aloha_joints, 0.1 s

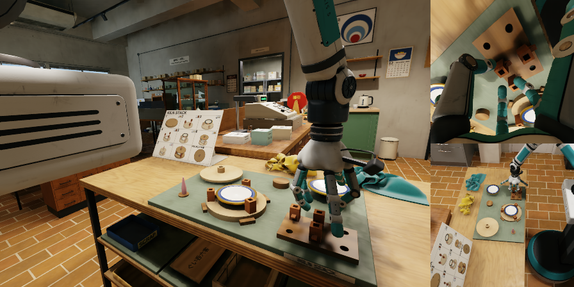R joints 29 46 106 0 28 -119, 506 -246 84, 0 0 -100, 0 100 0, 45, tips 0 -30 147, 113 -37 129, 18 25 147, -18 25 147, -113 -36 129. Torso joints 849. Base. Camera 40 -279 325, 81 54 -22, 55 -84 -4
[0.504, 0.800, 1.846, 0.002, 0.490, -2.079, 0.28, 0.000, -0.030, 0.147, 0.113, -0.037, 0.129, 0.018, 0.025, 0.147, -0.018, 0.025, 0.147, -0.113, -0.036, 0.129, 0.849, 0.000, 0.000, 0.000]

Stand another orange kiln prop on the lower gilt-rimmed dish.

[0.501, 0.814, 1.840, 0.001, 0.483, -2.075, 0.28, 0.000, -0.030, 0.147, 0.113, -0.037, 0.129, 0.018, 0.025, 0.147, -0.018, 0.024, 0.147, -0.113, -0.037, 0.129, 0.849, 0.000, 0.000, 0.000]
